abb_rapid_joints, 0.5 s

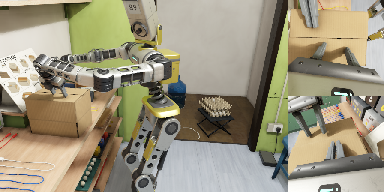R joints 68 48 -67 100 92 -41 -18, 545 -78 220, 43 74 -51, 86 -50 0, 6. L joints 87 15 -75 56 109 -95 -87, 520 24 222, -25 -42 -87, -77 63 -9, 61. Torso joints 429. Base. Camera 510 1222 675, -32 -87 -38, -94 34 1
T_ROB_R: MoveAbsJ [67.7,48.0,-67.1,99.9,92.2,-40.5,-18.4], vmax, fine, tool0;
T_ROB_R: g_MoveTo 6.2;
T_ROB_L: MoveAbsJ [87.4,14.6,-75.1,55.6,108.8,-94.6,-87.1], vmax, fine, tool0;
T_ROB_L: g_MoveTo 60.5;
Set_torso [429.2];
Set_base [0.0,0.0,0.0];

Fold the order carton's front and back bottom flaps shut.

T_ROB_R: MoveAbsJ [65.7,47.9,-66.5,97.4,95.6,-38.2,-24.0], vmax, fine, tool0;
T_ROB_R: g_MoveTo 8.1;
T_ROB_L: MoveAbsJ [88.4,14.1,-76.6,61.5,102.7,-93.8,-98.6], vmax, fine, tool0;
T_ROB_L: g_MoveTo 60.0;
Set_torso [430.8];
Set_base [0.1,0.0,0.0];
